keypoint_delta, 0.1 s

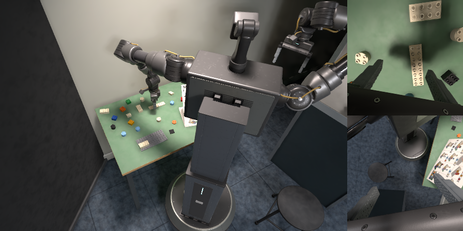R 532 647 870, -13 97 -18, -80 0 60, 110. L -125 1205 1157, 0 100 0, -12 0 99, 86. Base. Camera 2022, 1 76 65, 100 -1 0

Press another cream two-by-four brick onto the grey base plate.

R495498496500500500500501500 L496500496500499502500500502 B499500536
